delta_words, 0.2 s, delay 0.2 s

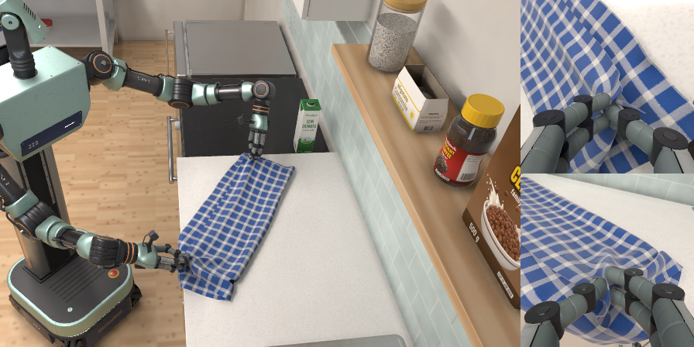R -120 1229 935, 87 41 27, 37 -19 -91, 0, tips 0 -9 146, 12 7 147, -12 7 148. L 83 1227 1415, -10 81 -58, -37 51 78, 0, tips 0 8 147, 12 -5 147, -12 -4 148. Camera 2194, 6 68 73, 100 -9 0

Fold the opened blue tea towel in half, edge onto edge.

R left 19 down 14 away 1 tipnear 2 ccw 2 tipleft 5t500520489i500484492m500483492 L left 14 down 16 away 10 tipaway 5 cw 4 tipright 1t500466477i500526485m500528483
